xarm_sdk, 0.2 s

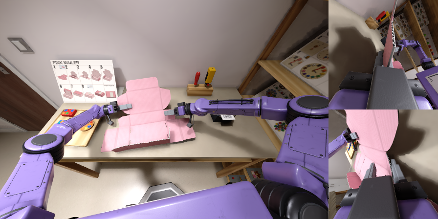R 540 -114 80, 39 74 -54, 49 -67 -56, 45. L 631 123 90, 5 -100 2, -70 -2 71, 7. Base. Camera 126 -13 618, 63 -11 -77, -17 -99 0
right.set_servo_cartesian([540.1, -113.7, 80.3, -133.9, -38.7, 3.1])
right.set_gripper_position(407)
left.set_servo_cartesian([630.7, 122.8, 89.6, 88.1, -44.4, 4.1])
left.set_gripper_position(60)
base.move(0.0, 0.0, 0.0)

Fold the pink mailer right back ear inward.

right.set_servo_cartesian([536.6, -109.5, 79.7, -137.5, -37.5, 2.8])
right.set_gripper_position(405)
left.set_servo_cartesian([631.7, 121.7, 84.7, 89.5, -44.6, 3.1])
left.set_gripper_position(4)
